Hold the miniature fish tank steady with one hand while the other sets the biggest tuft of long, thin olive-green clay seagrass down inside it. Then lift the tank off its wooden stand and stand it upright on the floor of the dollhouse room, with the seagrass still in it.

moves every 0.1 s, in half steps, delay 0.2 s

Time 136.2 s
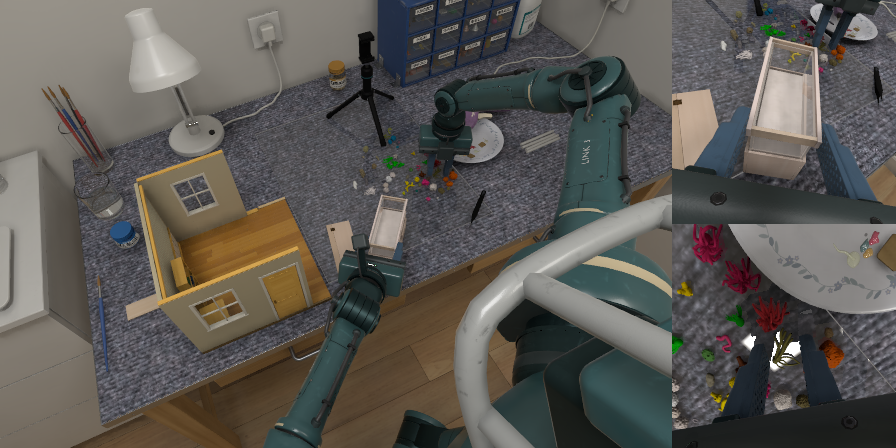C555 R546706425498600499600502490026e585611374 L508686363526544586596500471056e468652247

R499504498
hold
hold
R500504500498500501494
hold
hold
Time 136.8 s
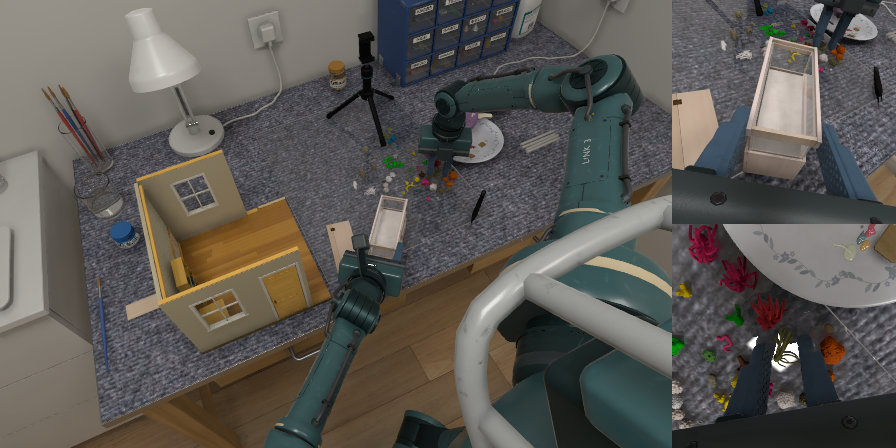C555 R546706425497600500599503486024e585610374 L508686363526544586596500471056e468652247

R497504499500500500500
hold
hold
hold
hold
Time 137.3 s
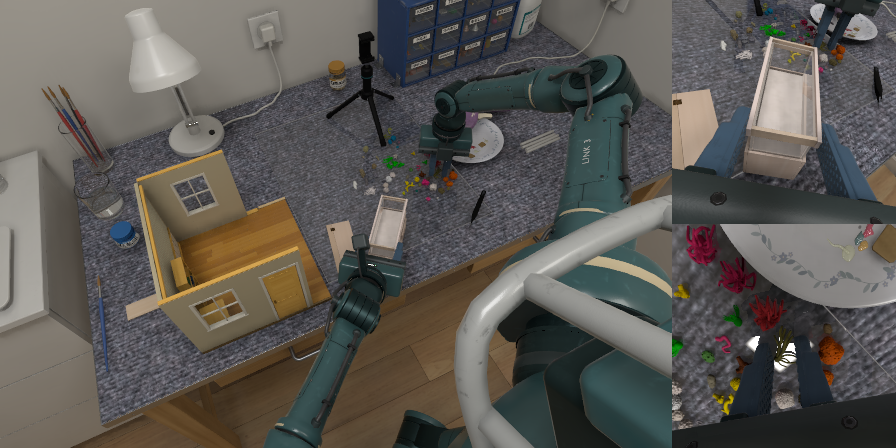C555 R546706425497600500599502486019e585610374 L508686363526544586596500471056e468652247

hold
R499492498
R499476498
R497450495500492500500
R492430486500482500500
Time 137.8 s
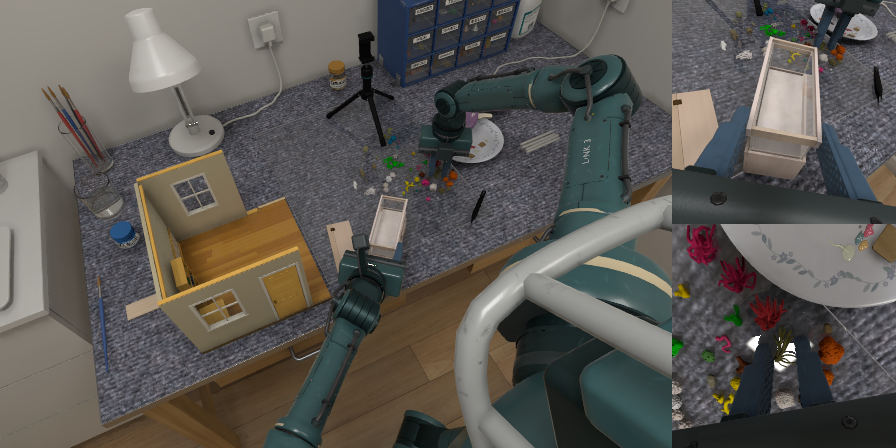C555 R546705425497600499599503486019e585609374 L508686363526544586596500471056e468652247

R482420473500464500500
R473422460502446499500
R466426453502436499500
R464428449502434499500
R460438442500434500500e508464482
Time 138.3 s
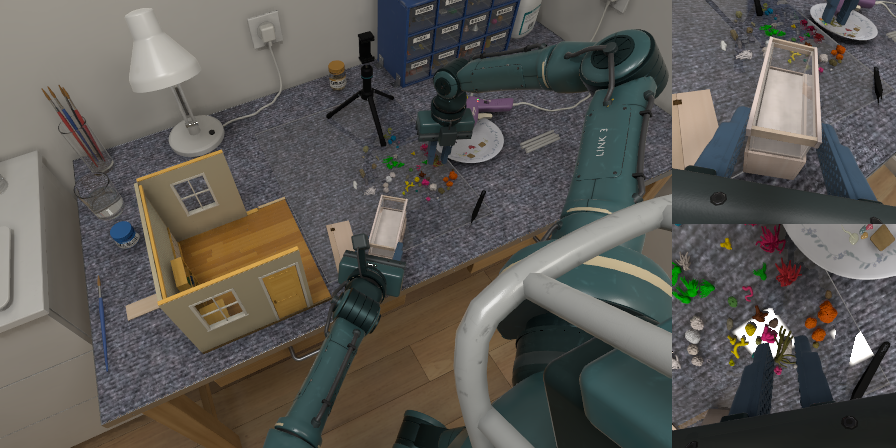C555 R541687419498600499599502516019e588595369 L508686363526544586596500471056e468652247

R453450435500436500500
R450466430501436497500
R448478426502436499500
R445488425500436500500
R443494422500436500500e487510510
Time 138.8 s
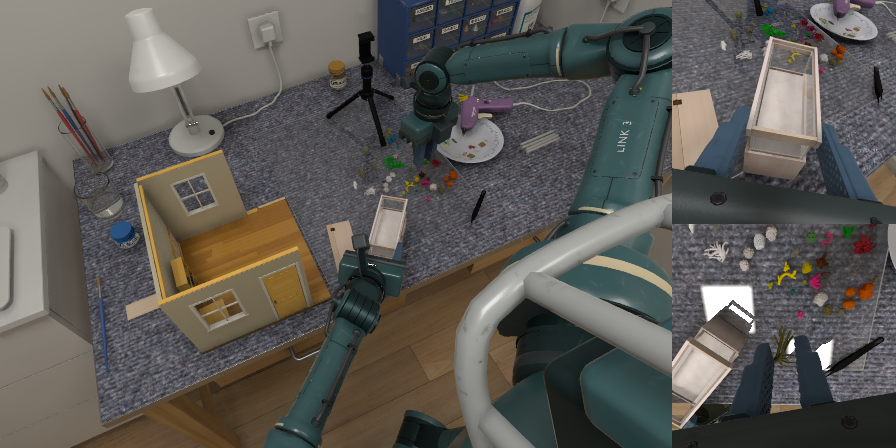C555 R529674402500600500573501569019e589589366 L508686363526544586596500471056e468651247

R447502429502440499500e480514514
R454504436502450499500
R465504451500470500500
R476502466498488501500
R488502484
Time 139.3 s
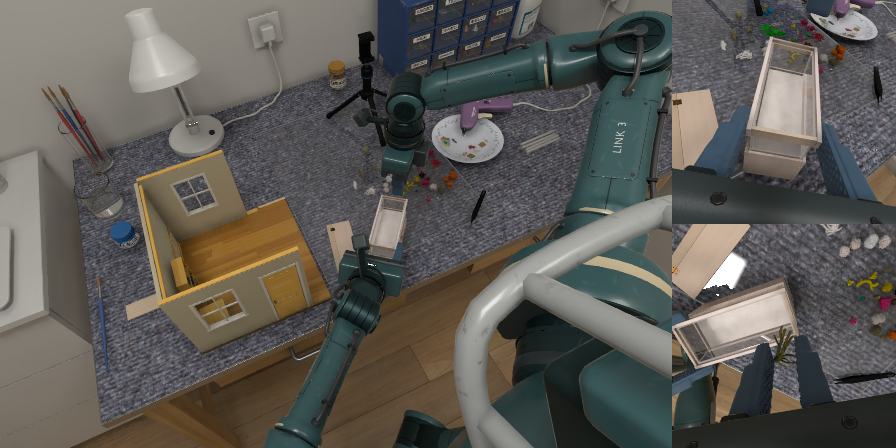C555 R515673384500600500529500596019e585593369 L508686363526544586596500471056e468652247

hold
hold
hold
R500512500
R500528500
R500544500
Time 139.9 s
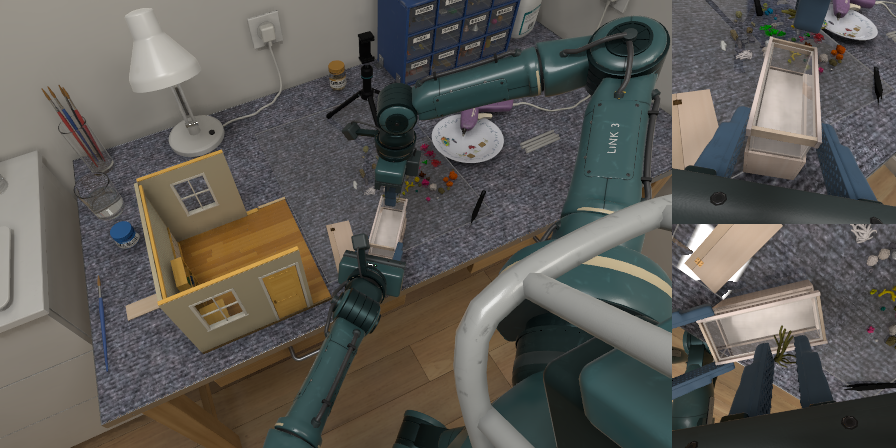C555 R513673381500600500527500596019e584594370 L508686363526544586596500471056e468652247

R500556500500498500500
R500562500
R500560500
R498550501e488530511
R498538501
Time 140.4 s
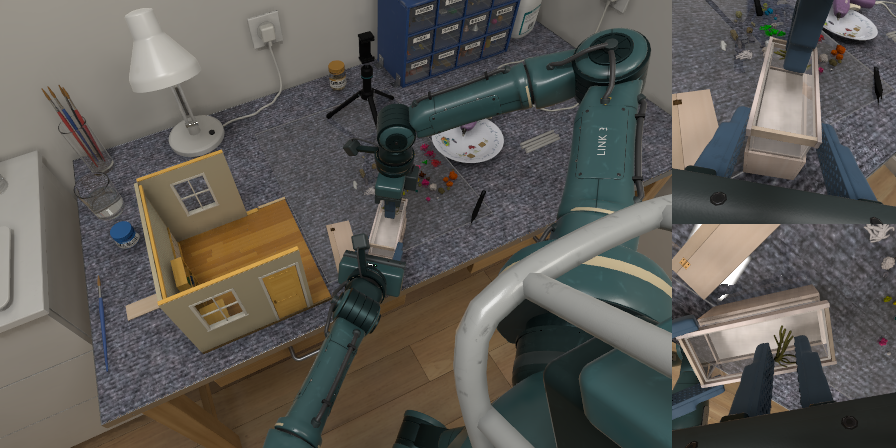C555 R513686381500600499526501596019e582602373 L508686363526544586596500471056e468652247

R500524500
R500516500
hold
R500502500500500500507
hold
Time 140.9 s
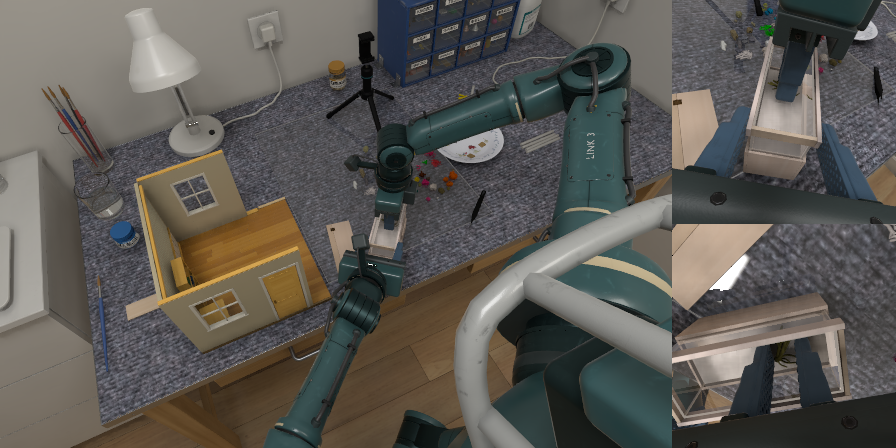C555 R513694381500600499527501596019e581606375 L508686363526544586596500471056e468652247

hold
hold
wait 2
R500486500
R500470500
R500448500500502500500
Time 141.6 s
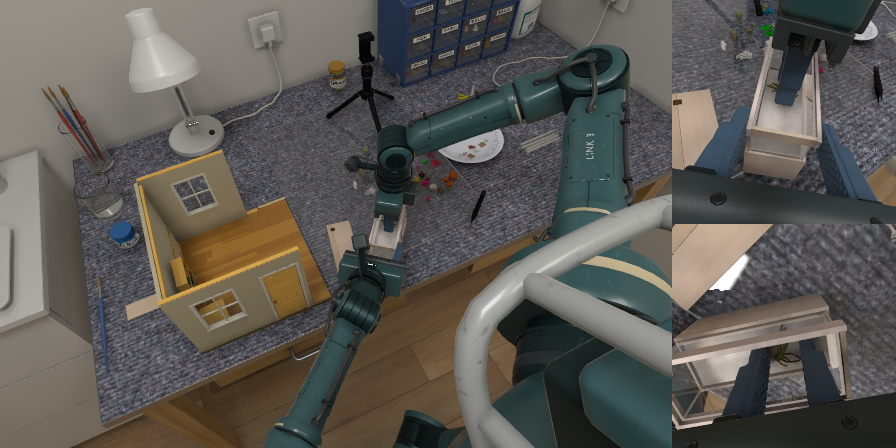C555 R513694381500600499527501596026e581606374 L508686363526544586596500471056e468652247

R502436499500508500540 L500500500500500500524
R500448500500528500540
R502472499499552498540
R500486500499566498540
R499488498500570500536e493474492 L499498498
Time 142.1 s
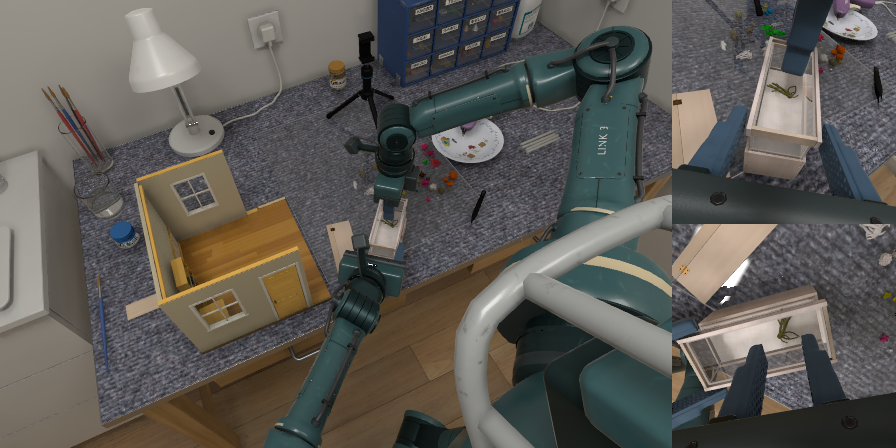C555 R513682381500600500539500592039e582597371 L508686363526544586596500471070e468652247

R499488494500568500500 L497494488
R498488492500568500500 L491486473
R497490490500568500500 L484476452
R496492489498568501500 L480464433
R497494488498568501500 L476452422
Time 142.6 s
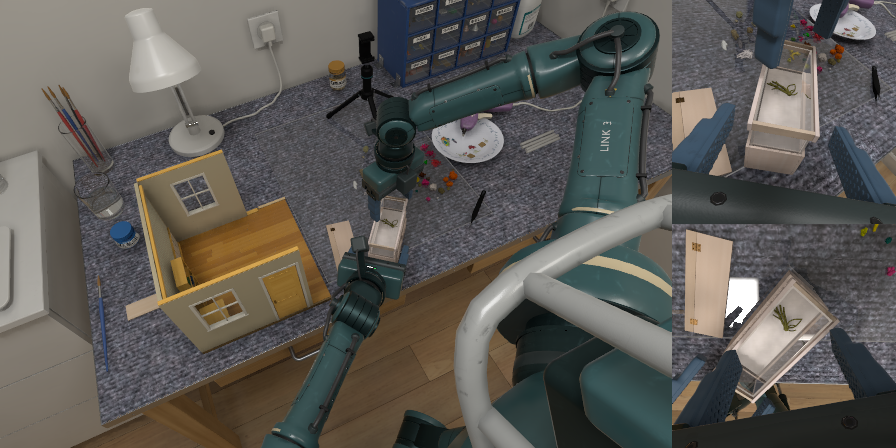C555 R513678380500600500585500552080e581591370 L507684359526544586596500471080e464652242

R497498488500566500500 L476444419
R496500486499566498500e484476493 L478440422
R495498487500562500500 L481446430
R495498491500548500500 L484458449
R499500494500534500500 L490474467
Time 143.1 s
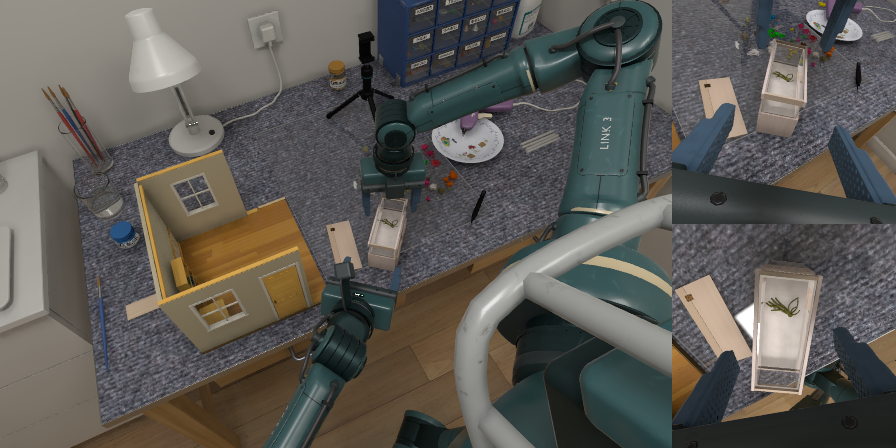C555 R512677377500600500600500494080e578586368 L501671339525544586596500472080e451649224

L496488486
L500496496
R500500500498500501500
hold
R500500500500500500500
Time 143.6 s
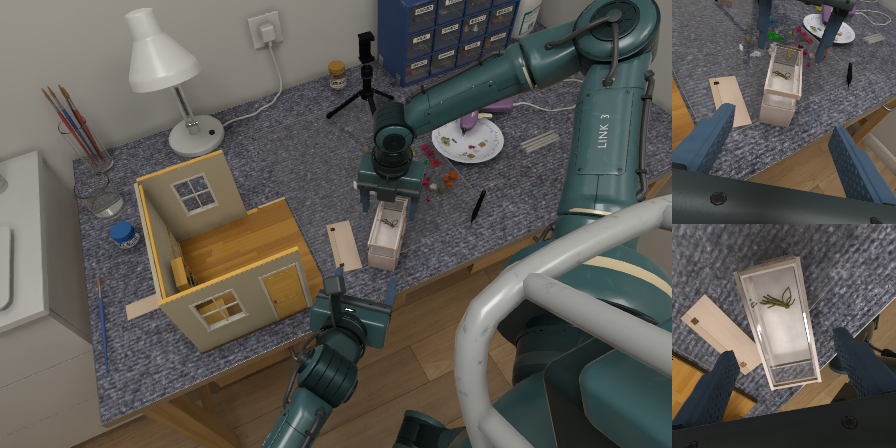C555 R512677376500600500596500474080e577585367 L499666333526544586596500471080e449647221

hold
hold
R500510500
R500524500
R500542500
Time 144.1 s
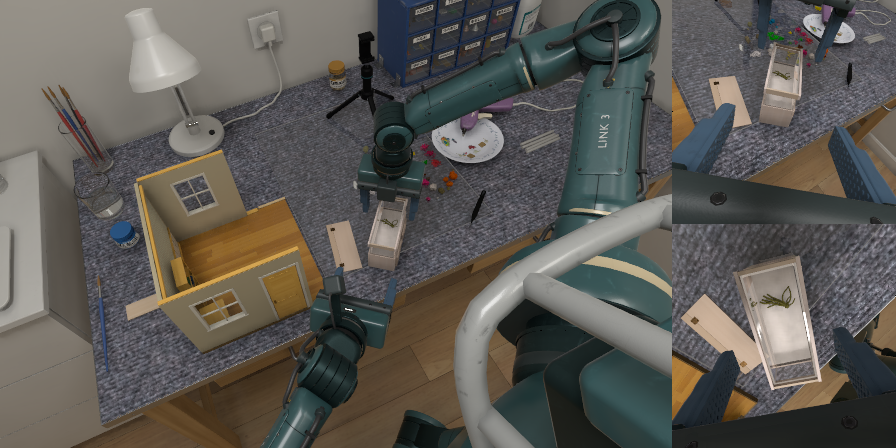C555 R511677376500600500596500473080e577585368 L499666333526544586596500471080e449647221

R498554501
R500548500
R500534500
R500516500
hold
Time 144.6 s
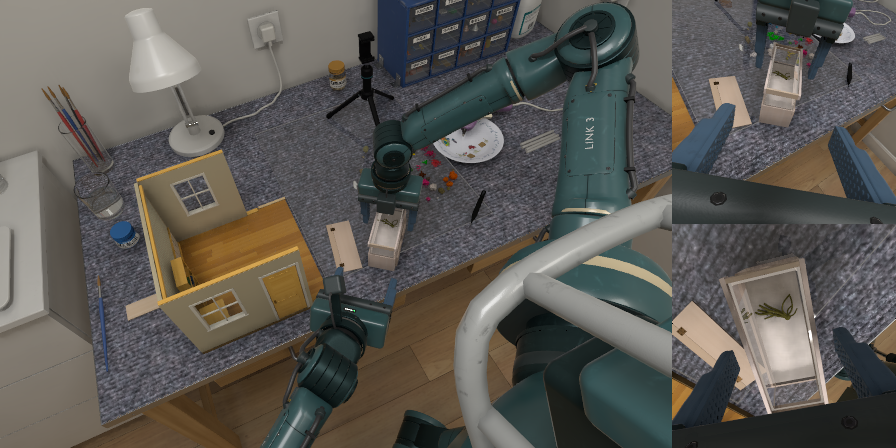C555 R512688376500600500596500473080e574591371 L499666333526544586596500471080e449647221

hold
R500498500500500500470
hold
R500500500
hold
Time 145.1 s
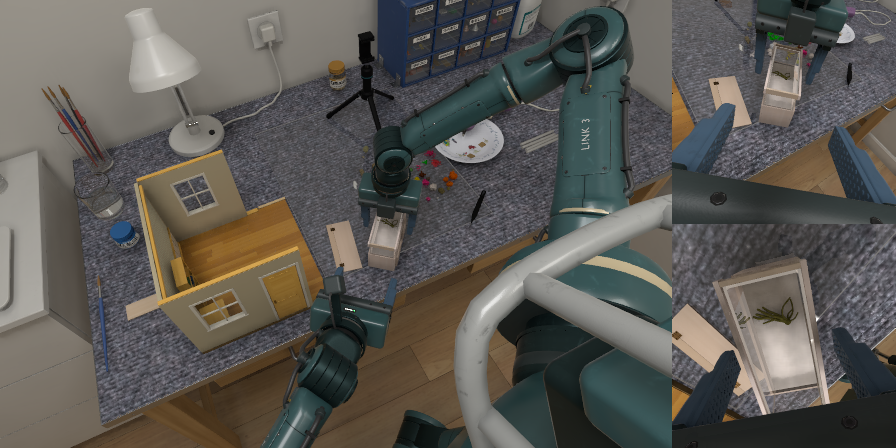C555 R512690376500600500596500473069e573591371 L499666333526544586596500471080e449647221

hold
hold
hold
R500500500500500500493e513520506
R500500500500500500504e532544512
Re536562514
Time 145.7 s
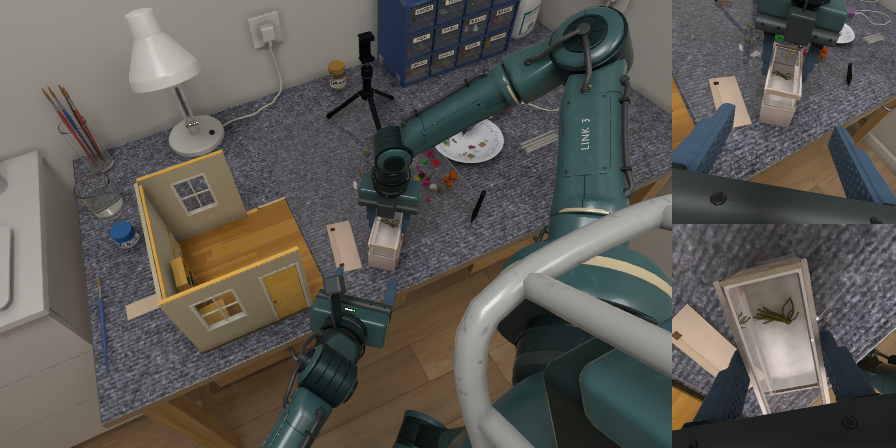C555 R512690376500600500596500473055e574592372 L499666333526544586596500471080e449647221

Re535568512
R498500501e527566510
Re520558507
Re516548504
Re513538502
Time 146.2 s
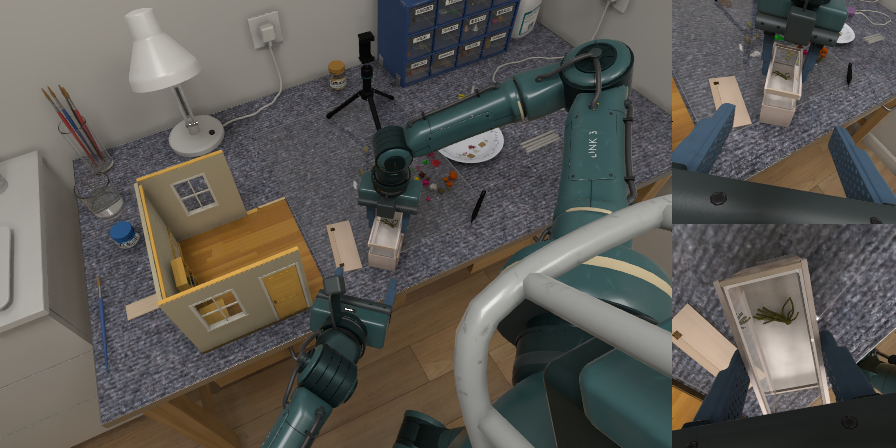C555 R511690376500600500596500473055e582608375 L499666333526544586596500471080e449647221

Re510536501
Re507526500
Re507520500
Re507516500
hold
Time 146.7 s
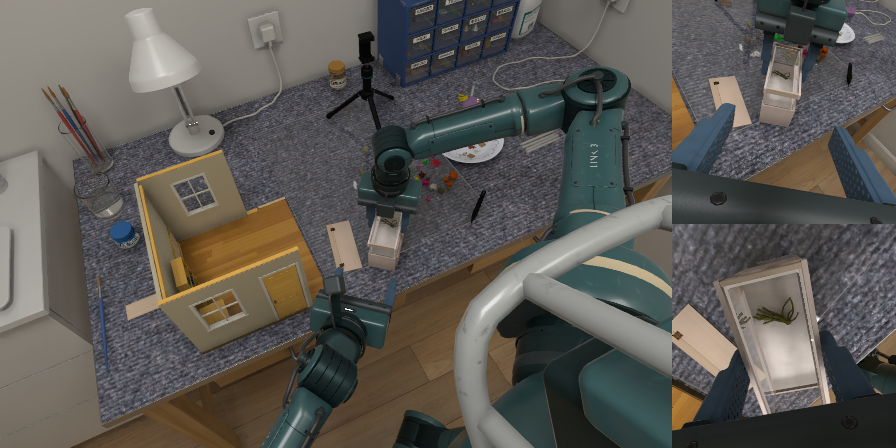C555 R512690376500600500596500473055e585616375 L499666333526544586596500471080e449647221

Re503508501
Re504510500 Le498494501
hold
Re503508501
R502500499500500500500
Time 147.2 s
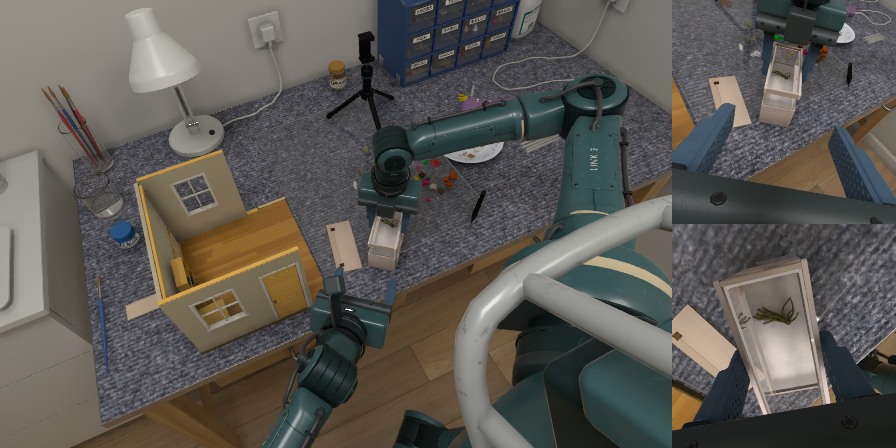C555 R511690376500600500596500473055e585619375 L499666333526544586596500471080e449646221

Re503504501
R500492500
R500482500e504504500 Le502500499
R490466503500496500500
R468448509500490500500
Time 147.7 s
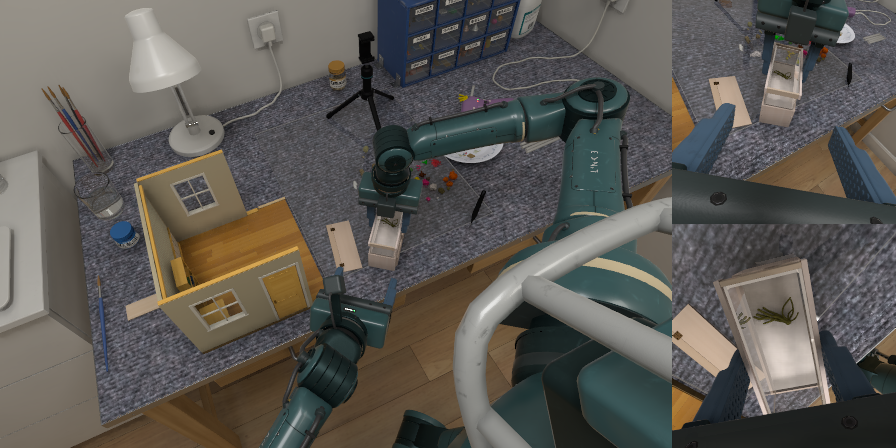C555 R512689376500600500596500473055e586620375 L499666333526544586596500471080e449646221

R443454517500482500500
R412476528500474500500
R396496532500470500500e394548517
R390502533503470501500e388536509
R387500533504470502500
